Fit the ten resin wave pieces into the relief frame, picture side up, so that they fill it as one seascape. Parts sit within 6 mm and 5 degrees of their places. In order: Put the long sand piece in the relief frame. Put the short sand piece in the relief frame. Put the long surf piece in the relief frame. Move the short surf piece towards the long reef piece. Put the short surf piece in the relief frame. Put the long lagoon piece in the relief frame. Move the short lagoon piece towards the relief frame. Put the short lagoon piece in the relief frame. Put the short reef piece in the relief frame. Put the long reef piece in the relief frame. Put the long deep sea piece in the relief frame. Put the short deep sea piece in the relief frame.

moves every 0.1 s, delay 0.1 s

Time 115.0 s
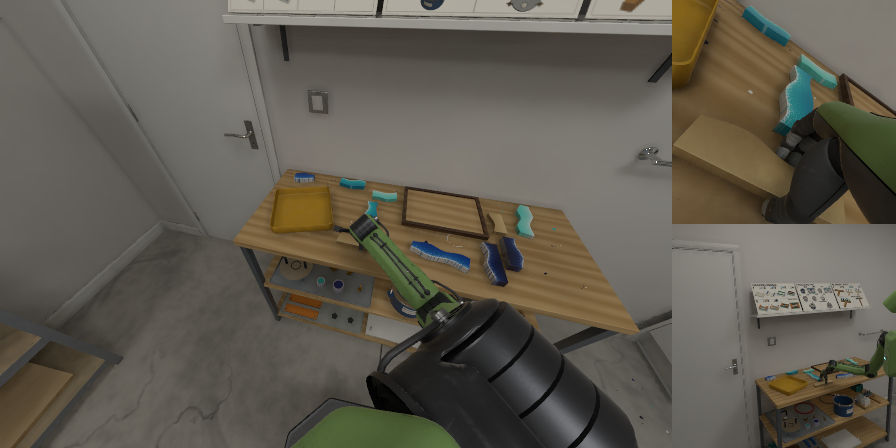C546 R526665384501600501537498593040t515519625i524575626m506574626r490540566e558625297 E466546

Rt500497500i500494500m500499500
Rt500505498i500498499m500497498
Rt501518495i499494497m500493496r500500498
Rt502530492i498490497m500489496r500500497
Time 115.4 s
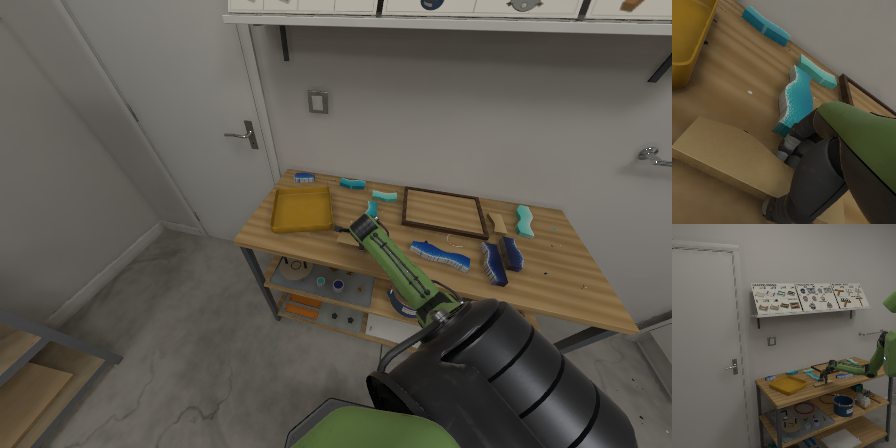C546 R526665384501600501537498593036t515519624i524570626m506570625r490540566e558625297 E466546

Rt503529492i498487497m499487496r500500497
Ri499486497m499486496r500500497
Ri499485496m499485495r500500497
Rt502528491r500500497
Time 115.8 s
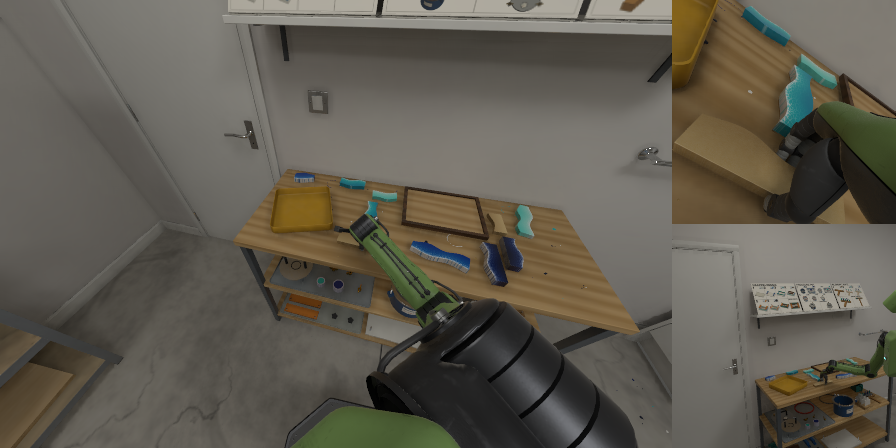C546 R526665384501600501537498593033t515522624i524570625m506570625r490540561e558625297 E466546

Rm500486495r500500497
hold
Rr500501498
R500497500
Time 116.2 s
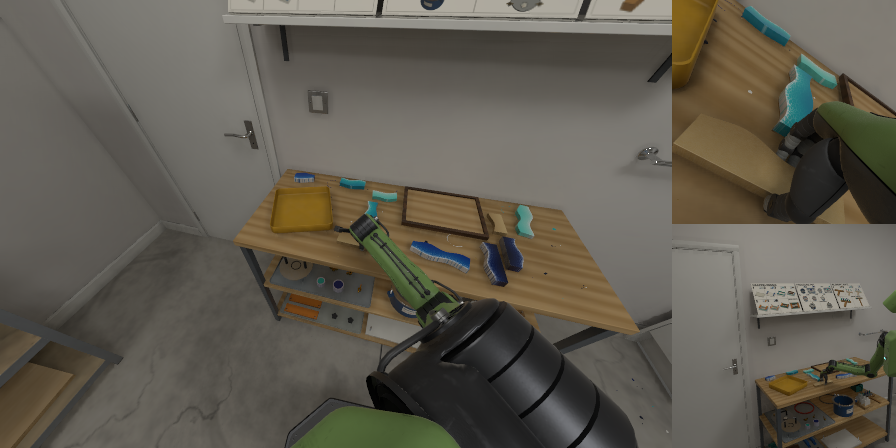C546 R526665384501600501537498593033t515522624i524570625m507570625r490541558e558625297 E466546

R500492500e500492500
R499483500r500501499e500483500
R499475499e500477500
R500470499e501476501
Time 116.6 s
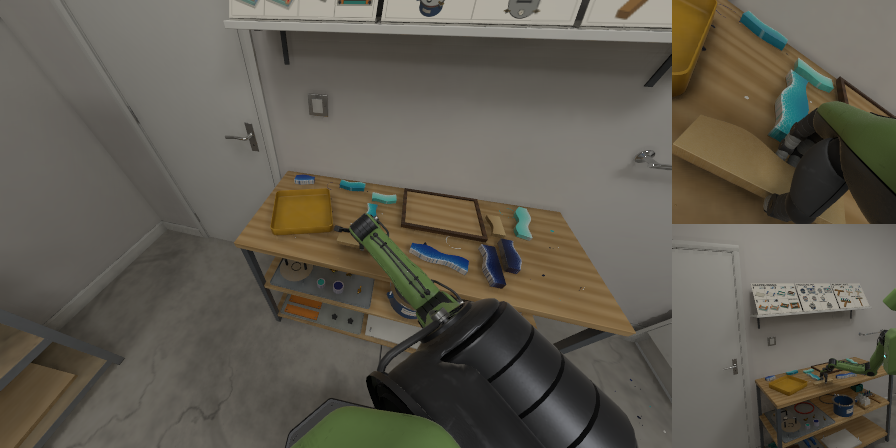C546 R526665384501600501537498593033t515522624i524570625m507570625r490542557e558626297 E466546

R500471499e501476501
R500474500e500476501
R500476500e500477500
R500476500e500477500
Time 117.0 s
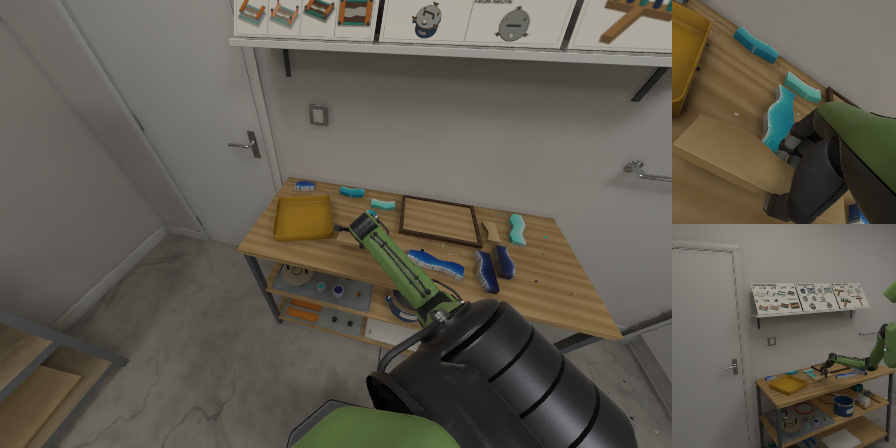C546 R526664384501600502537498593033t515522624i524570625m507570625r490542556e558626298 E466546

R500479500e499477499
R500487500e499483499
hold
hold
